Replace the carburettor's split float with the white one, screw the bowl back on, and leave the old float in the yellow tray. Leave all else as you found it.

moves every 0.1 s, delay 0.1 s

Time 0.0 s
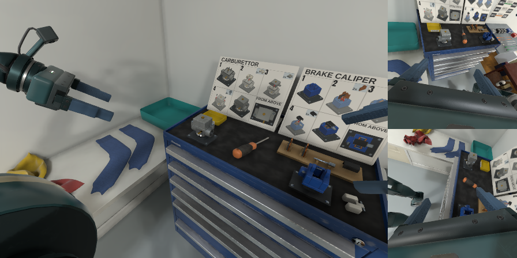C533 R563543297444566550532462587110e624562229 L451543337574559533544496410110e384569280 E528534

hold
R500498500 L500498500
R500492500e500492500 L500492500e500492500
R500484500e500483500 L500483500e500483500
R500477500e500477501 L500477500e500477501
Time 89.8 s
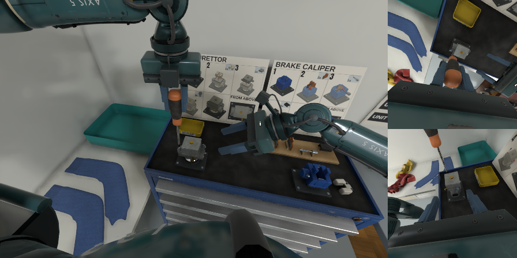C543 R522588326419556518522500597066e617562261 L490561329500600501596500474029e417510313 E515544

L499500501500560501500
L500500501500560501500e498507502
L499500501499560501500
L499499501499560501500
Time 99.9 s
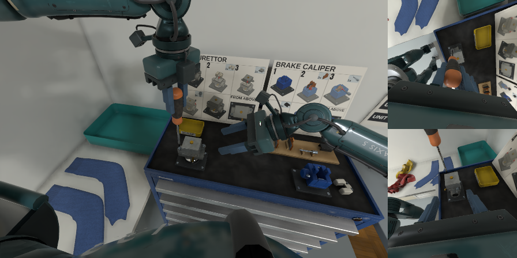C543 R522588326419556518522500597066e617562261 L491559329499600501582500558029e418505311 E515544

L499498500499559501500e496509503
L498500500499560501500
L498500500500560500500
L499500500500560500500
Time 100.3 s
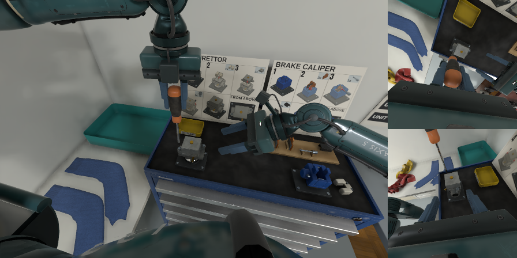C543 R522588326419556518522500597066e617562261 L490559329500600502596500473029e417510312 E515544

L499500501499560501500e499508503
L500500501499560501500
L500500501499560501500
L499500501500559501500
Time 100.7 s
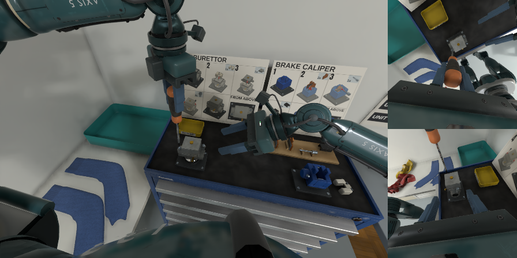C543 R522589326419556518522500597066e617562261 L490559330501600501539500408029e417514314 E515544

L500500501500559500500e500507502
L500500501500560500500
L500499502499560501500
L501500502499560501500
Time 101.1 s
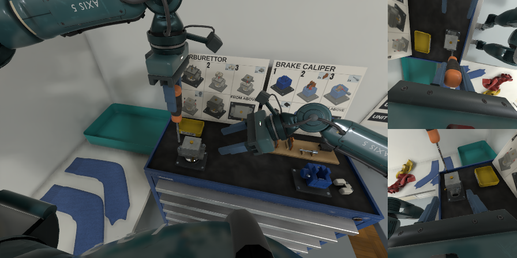C543 R522588326419556518522500597066e617562261 L490558330502600500454500411029e417517315 E515544

L502500501500560501500e503505503
L502500500500560501500
L501499500500560501500
L501500500500560501500
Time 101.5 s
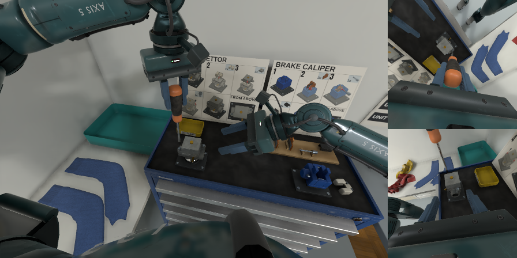C543 R522588326419556518522500597066e617562261 L490559331501600499402500480029e418520317 E515544

L501500500500560501500e504502502
L501500500499560501500e501494499
L502500500499555501500
L501500499500535501500
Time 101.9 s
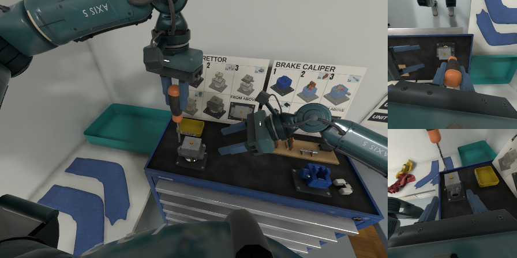C543 R522588326419556518522500597066e617562261 L491559331499600499422500562029e420520317 E515544

L500500500500513500500
hold
L500500500500500500500
hold
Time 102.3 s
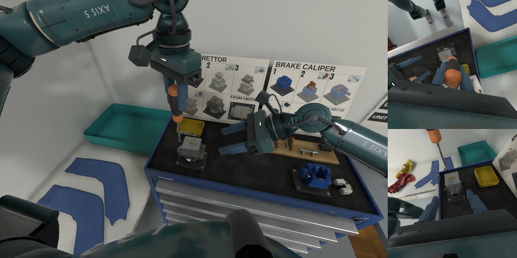C543 R522588326419556518522500597066e617562261 L491559331499600499429500571029e420521317 E515544

hold
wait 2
L499504499
L499508498
L499510499
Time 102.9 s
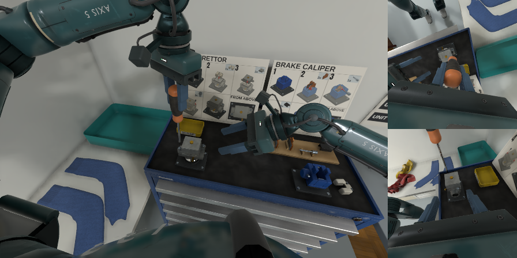C543 R522588326419556518522500597066e617562261 L491560330499600499429500571029e419522317 E515544

L499509500501496500500
L499506500501475499500e497497498
L500504500500453499500e497493497
L500504501500443499500
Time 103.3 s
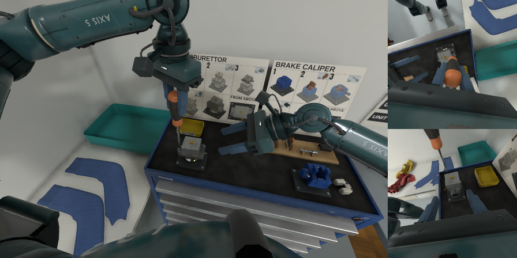C543 R522588326419556518522500597066e617563262 L491562330500600500414500551029e418521317 E515544

L500503501500440499500
L499503500500440499500
L499503500500440499500e496494497
L499503500500440499500
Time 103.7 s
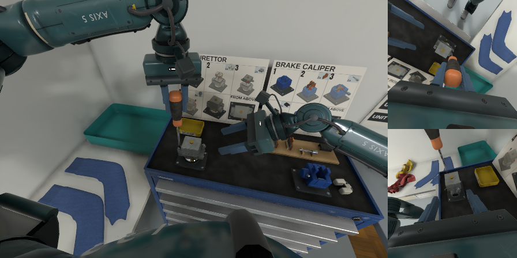C543 R522588326419556518522500597066e617562261 L490562330500600499406500467029e417518316 E515544

L499503500500439499500
L499503499500439499500e497492496
L500503499500439499500
L500503499500440499500
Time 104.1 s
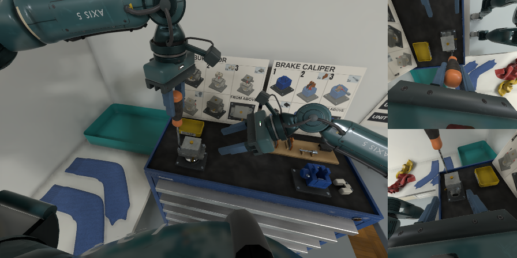C543 R522589326419556518522500597066e617562261 L490562330501600500467500406029e416515314 E515544

L500503499500440499500
L500503499500440499500e500492497
L500503499500440499500
L500503500500440499500
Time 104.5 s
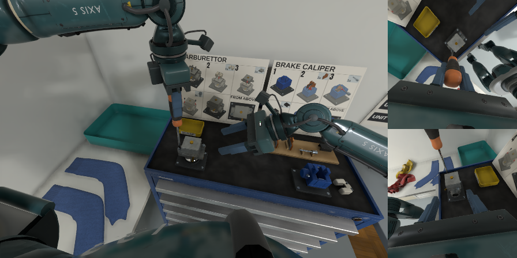C543 R522588326419556518522500597066e617562261 L490562330501600501552500415029e416512313 E515544

L500503500500439499500e502491497
L500503500500439500500
L501503500500440500500e504488496
L500503500500440500500
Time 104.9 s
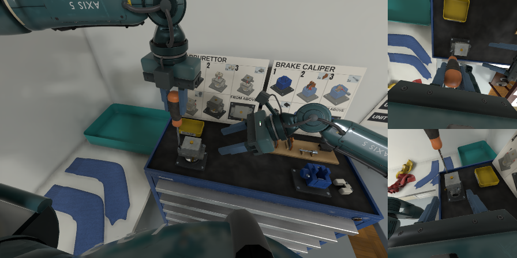C543 R522588326419556518522500597066e617562262 L490562330500600502599500487029e417507312 E515544

L500503500500439499500
L500503500500440499500
L500503500500444500500e504489496
L500503501500464500500
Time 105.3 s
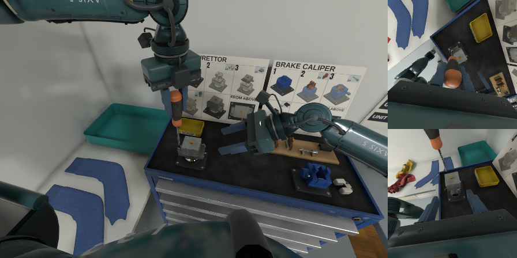C543 R522588326419556518522500597066e617562261 L491562330500600501573499569029e418503310 E515544

hold
hold
hold
L500499500
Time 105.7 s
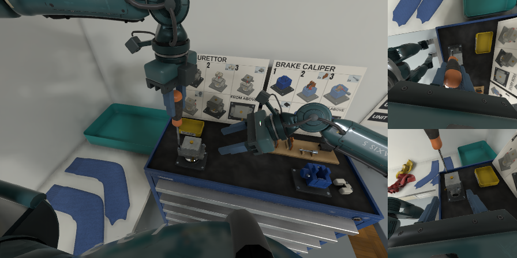C543 R522588326419556518522500597066e617562261 L491562330500600501557499582029e418502309 E515544

L500495500500504500500
L500494500500525501500
L500497500499547501500
L500500500499557501500e498509504
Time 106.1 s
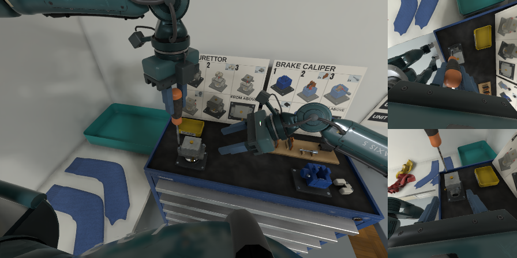C543 R522588326419556518522500597066e617562261 L491560330499600501582500557029e418504310 E515544

L500500500500559500500
L499499499500560500500
L499499500500560501500
L500500501500560501500e499509504
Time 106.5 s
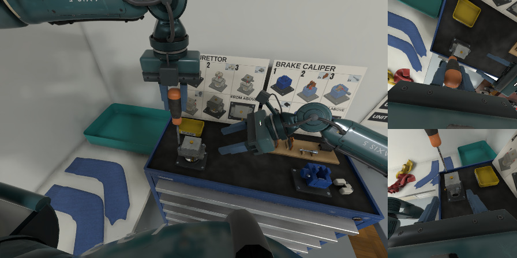C543 R522588326419556518522500597066e617562261 L490560330500600501596500473029e417508312 E515544

L500500500499559501500
L500500500499560501500
L500500501500560501500e499508503
L500500501500560500500
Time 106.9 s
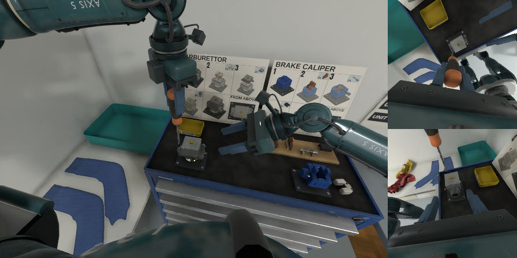C543 R522588326419556518522500597066e617562261 L490561330501600501540500408029e417512313 E515544

L500500500499560501500
L500500500499560501500
L500500501500560501500e502507503
L500500501500560501500
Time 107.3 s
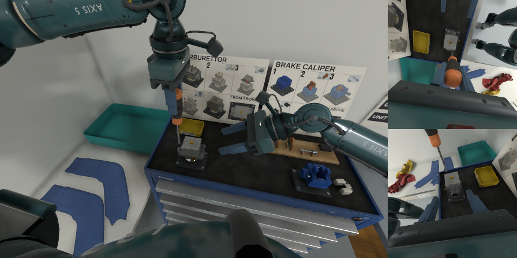C543 R522588326419556518522500597066e617562261 L490561330501600500454500411029e417516315 E515544

L501499500499560501500
L501500500499560501500e503506503
L501500501500560501500
L501500500500560501500
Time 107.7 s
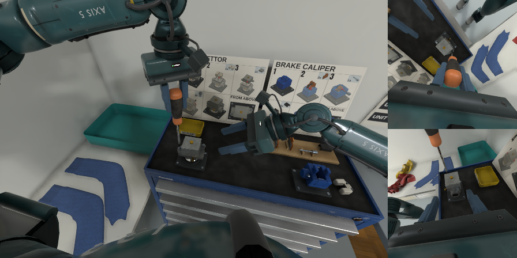C543 R522588326419556518522500597066e617562261 L490561330500600499402500481029e418519316 E515544

L501500500499559501500
L501501500499560501500e502505502
L501503500500556501500
L501505499500535500500
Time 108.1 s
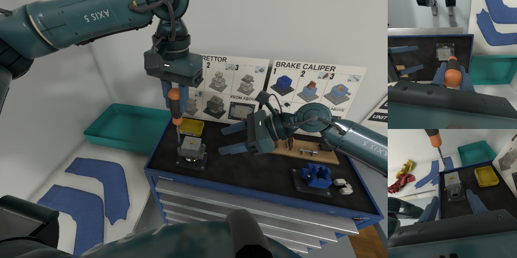C543 R522588326419556518522500597066e617562261 L491561330499600500422500562029e419522317 E515544

L500506499500509500500
L500504500500477499500
L499503501500453499500
L499503501500442499500e496493497
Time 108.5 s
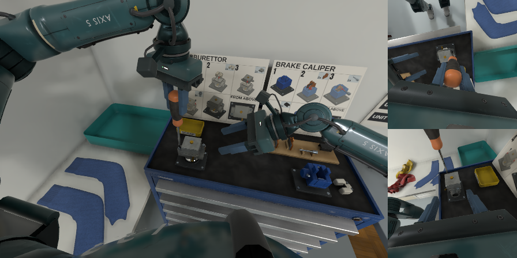C543 R522588326419556518522500597066e617562262 L491562330499600499409500542029e419522318 E515544

L499503501500439499500
L499503500501439499500
L499503500501439499500
L499503500500439499500e497493497
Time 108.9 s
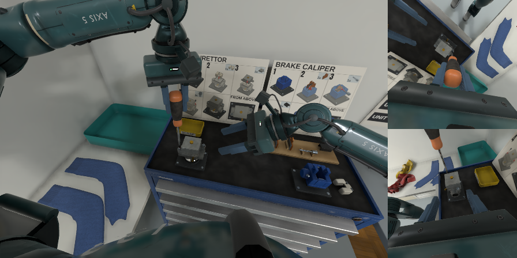C543 R522588326419556518522500597066e617562261 L490562330500600500410500457029e418520316 E515544

L499503500500439499500
L499503500500439499500
L499503499500439499500
L500503499500439499500e498491496
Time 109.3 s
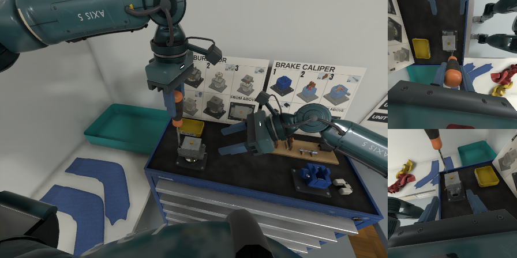C543 R522589326419556518522500597066e617562261 L490562330501600500477500403029e417517315 E515544

L500503499500439499500
L500503499500439499500
L500503500500439499500
L500503500500439499500e501491497
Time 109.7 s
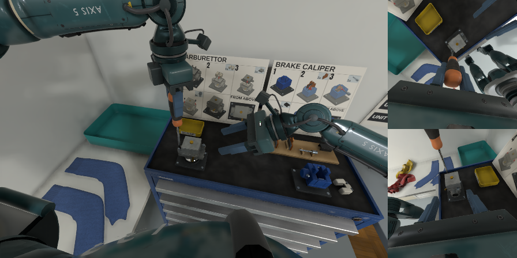C543 R522588326419556518522500597066e617562261 L490562330501600501561500421029e416513314 E515544

L500503500500438499500
L501503499500439499500
L501503499500439500500e503490497
L501503500500439499500
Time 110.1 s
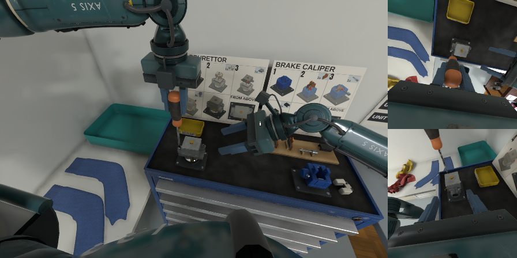C543 R522588326419556518522500597066e617562261 L491562330500600501600500498029e417509312 E515544

L500503500500439499500
L500503501500439499500e502489496
L500503501500443499500
L500503501500464500500
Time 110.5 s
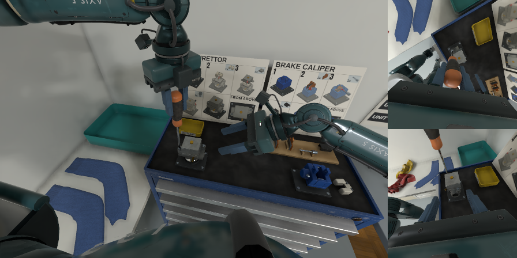C543 R522589326419556518522500597066e617562261 L491562330500600501566500575029e418504311 E515544

L500503500500486500500
hold
hold
L495499501
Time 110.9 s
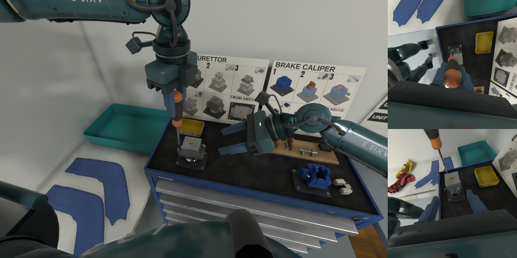C543 R522589326419556518522500597066e617562261 L491562330499600501556500583029e418504310 E515544

R498500501500500499500 L492492502500501500500
R487502503500500496500 L492478501500509501500
R475504506499500493500 L494468501500518502500
R464507509498501490500 L486476503500522501500
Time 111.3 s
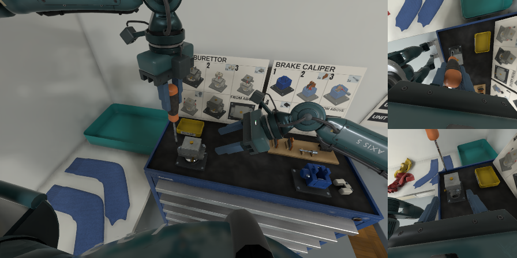C543 R516590328422560518522500598066e614561267 L488554330499600501567500574029e416502309 E515544

R459509511497502488500 L475491505500523500500
R464514510498502490500 L467499506499523500500
R474519507499501494500 L467500506499523500500
R485520504 L472500505500524500500
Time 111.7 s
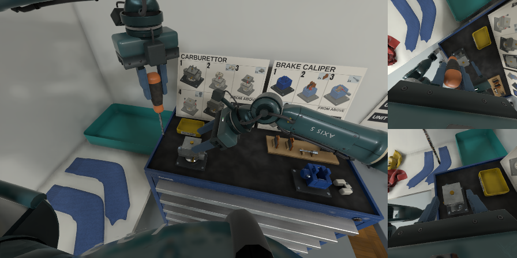C543 R502595332431571517524500597066e601558279 L476552332500600501588500547029e407507305 E515544

R492517502500500499460 L477500504500522501500e483508491
R496510501500500500460 L486500502500514501500e491503494
R498503500500500500460
R500500500500500500460 L500500500
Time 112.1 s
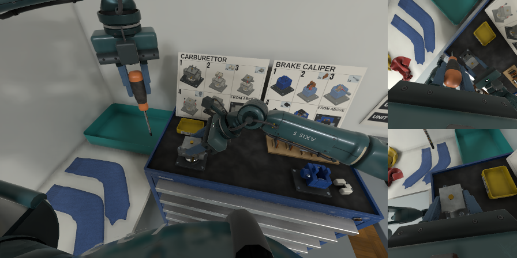C543 R499600332432571517524500597050e598560280 L469552334500600501596500527029e402509303 E515544

R501500500500500500490
R501500500500500500490
R501500500500500500490
hold
hold
R500500500
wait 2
R500499500
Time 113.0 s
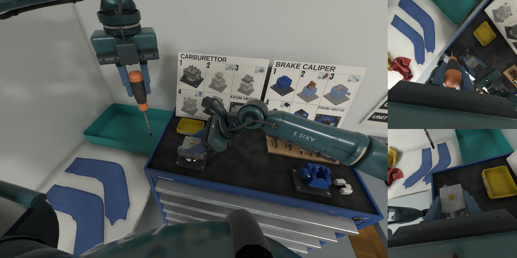C543 R499600332432571517524500597050e598560280 L469552334500600501596500527029e401509303 E515544

R500496500
R500494500
R500493500
R500495500
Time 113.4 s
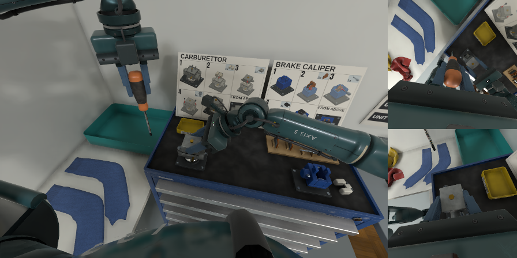C543 R499598332432571517524500597050e598559280 L469552334500600501596500527029e401509303 E515544

R500497500
hold
hold
R501497500
R501486500
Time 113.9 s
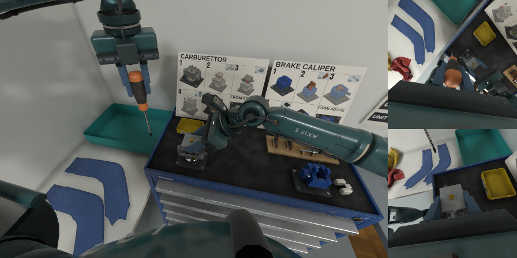C543 R499597332432571517524500597050e598559280 L469552334500600501596500527029e401509303 E515544

R505475501
R521478504
R539487508
R550496511
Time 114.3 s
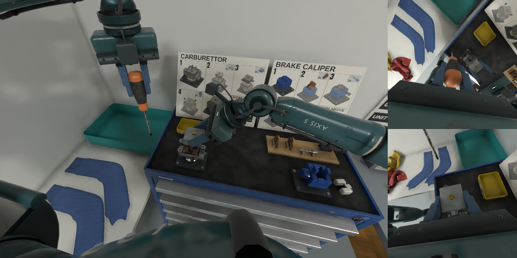C543 R505589333432572517524500597050e604555278 L469552334500600501596500527029e402509303 E515544

R551502511
R543513510
R534525508
R520536505
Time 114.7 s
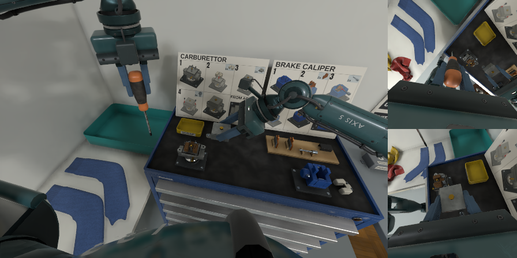C543 R525592338432571517524500597050e611558270 L469552334500600501596500527029e401509303 E515544

R508541502
R501540500
R500535501
R500527501
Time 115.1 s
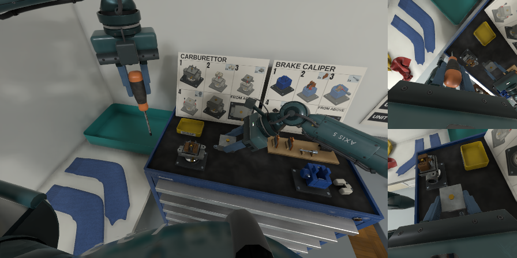C543 R529609338432571516524500597050e610566268 L469552334500600501596500527029e401509303 E515544

R500517500
R500508500
hold
hold
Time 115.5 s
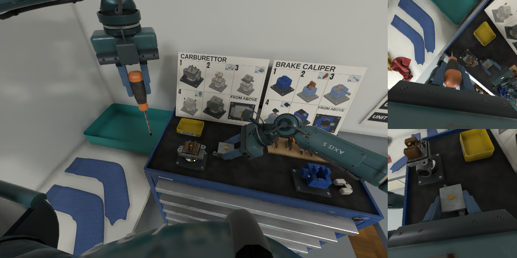C543 R529616339432571517524500597050e609568268 L469552334500600501596500527029e401509303 E515544

hold
R500500499500500500516
hold
hold
hold
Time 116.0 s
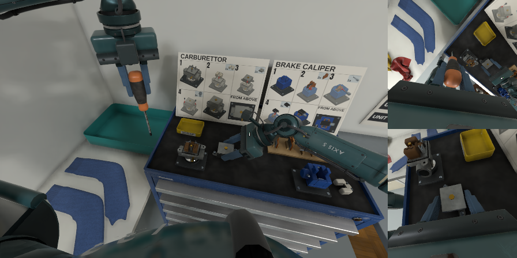C543 R529616338432571517524500597066e609568268 L469552334500600501596500527029e401509303 E515544

hold
hold
R500485500
R499468499
R491456496e506476506
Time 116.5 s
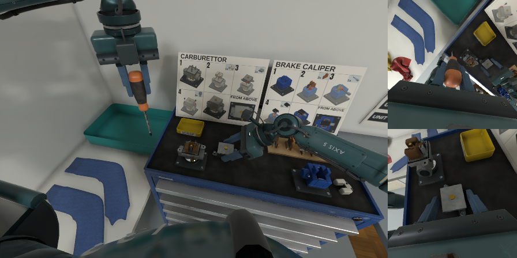C543 R529611338432571517524500597066e610565268 L469552334500600501596500527029e401509303 E515544

R480454492500501500500e503476508
R472457490500508500500
R468466489499517499497
R474482491498524499507e496487508
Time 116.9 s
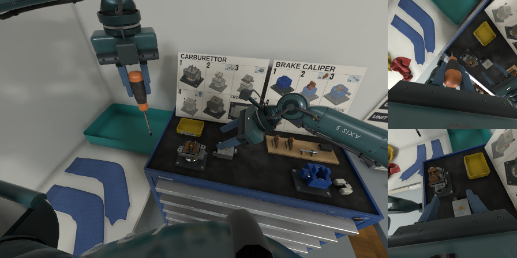C543 R520593335434572522532500595066e610555272 L469552334500600501596500527029e402509303 E515544

R481494495498529499505e491504507
R485500497498533500500
R485501497498535500500
R486501497498535500500
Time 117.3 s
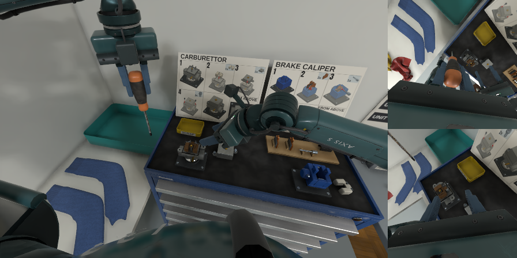C543 R511590333451574546569501572061e604557277 L469552334500600501596500527029e401509303 E515544

R486501497498535499496
R487501496498536499500
R487501495498536499500
R487502494498535499500e448499521
